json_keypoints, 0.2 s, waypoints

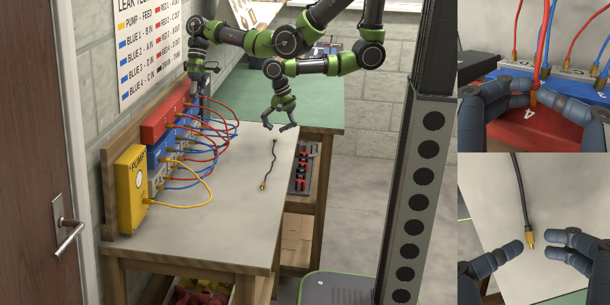R 377 -141 909, 20 2 -98, 98 -3 20, 23, tips 0 -20 129, 12 20 131, -12 20 130. L 642 -1 1061, 3 -26 -97, 1 97 -26, 5, tips 0 11 128, 12 -10 131, -12 -11 131. Base. Camera 212 1700 1614, 17 -90 -40, -98 -19 2
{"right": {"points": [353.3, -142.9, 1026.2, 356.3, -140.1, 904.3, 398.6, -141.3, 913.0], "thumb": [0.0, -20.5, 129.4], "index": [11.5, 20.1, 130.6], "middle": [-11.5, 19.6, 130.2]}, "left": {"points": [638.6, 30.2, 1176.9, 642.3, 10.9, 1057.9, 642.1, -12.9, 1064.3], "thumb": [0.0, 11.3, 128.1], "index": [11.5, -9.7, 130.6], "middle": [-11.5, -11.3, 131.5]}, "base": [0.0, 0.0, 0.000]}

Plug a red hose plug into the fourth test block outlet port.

{"right": {"points": [353.2, -142.7, 1026.3, 355.8, -139.9, 904.3, 399.1, -141.1, 913.2], "thumb": [0.0, -20.2, 129.0], "index": [11.5, 20.2, 131.3], "middle": [-11.5, 19.5, 130.2]}, "left": {"points": [636.6, 30.6, 1178.7, 640.6, 10.7, 1059.8, 640.4, -12.0, 1065.9], "thumb": [0.0, 12.3, 128.1], "index": [11.5, -10.6, 130.6], "middle": [-11.5, -12.4, 131.5]}, "base": [0.2, -0.3, 0.000]}
